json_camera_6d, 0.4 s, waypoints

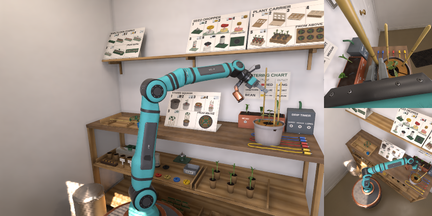R 628 -104 1225, 79 61 -7, -25 23 -94, 7. Base. Camera 501, -5 -98 -22
{"arm": {"position": [0.628, -0.104, 1.225], "rotation": [0.559, -0.759, -0.335, -0.254, 0.227, -0.940], "gripper": 0.007}, "base": [0.000, 0.000, 0.000]}

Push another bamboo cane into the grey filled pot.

{"arm": {"position": [0.629, -0.096, 1.226], "rotation": [0.559, -0.759, -0.335, -0.255, 0.227, -0.940], "gripper": 0.000}, "base": [0.000, 0.000, 0.000]}
